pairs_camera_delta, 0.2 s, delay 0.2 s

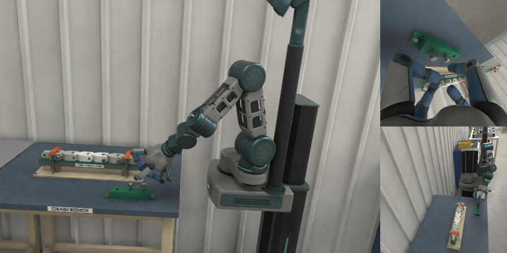R -188 174 1207, -67 55 49, -69 -70 -16, 26, tips 0 -22 128, 26 0 157, 0 23 128, -26 0 157. Base. Camera 636, 6 -95 -29

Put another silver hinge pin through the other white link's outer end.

position x=+18 y=+39 z=+3 rotation rx=-9.2 ry=+4.2 rz=+9.6 grip=+1 thumb thumb_x=+0 thumb_y=-1 thumb_z=+0 index index_x=+0 index_y=+0 index_z=+0 middle middle_x=+0 middle_y=+1 middle_z=+0 ring ring_x=+0 ring_y=+0 ring_z=+0 | base forward=+0 left=+0 turn_left=+0.0
